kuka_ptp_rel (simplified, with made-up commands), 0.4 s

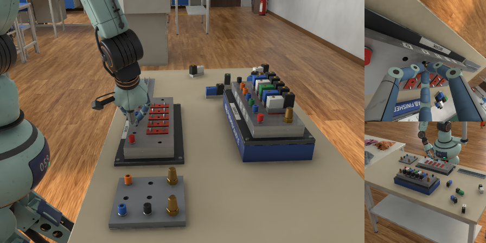R joints 14 15 135 51 39 -145, 315 35 894, 3 46 -89, 6 88 46, 7, tips 0 -11 147, 10 6 147, -10 6 146. Torso joints 255. Base. Camera 381 -812 1294, 7 89 -44, 100 -9 -2

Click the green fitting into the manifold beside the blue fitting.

PTP_REL {A1 -5.96, A2 -4.36, A3 0.26, A4 -11.22, A5 -5.26, A6 24.87}
GRIP(6.3)
